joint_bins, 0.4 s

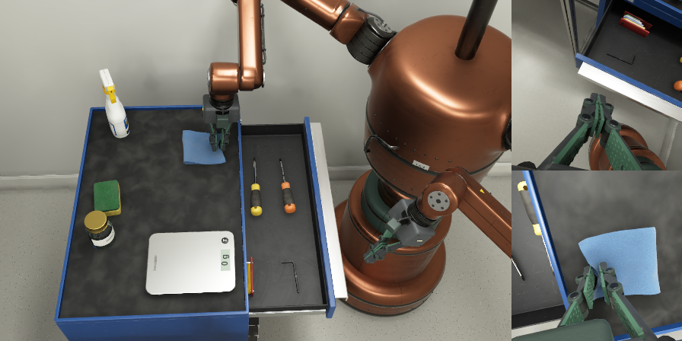R joints 121 99 -120 128 97 -70 -4, 498 -430 122, 6 -5 -100, 76 -64 7, 12. L joints 65 62 -43 144 72 -90 56, 515 115 163, 36 -24 -90, -57 -82 0, 0. Torso joints 304. Camera 1183 295 1369, -45 -38 -81, -67 74 2

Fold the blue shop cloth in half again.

128 128 128 127 128 128 127 22 128 128 128 128 128 128 128 0 128
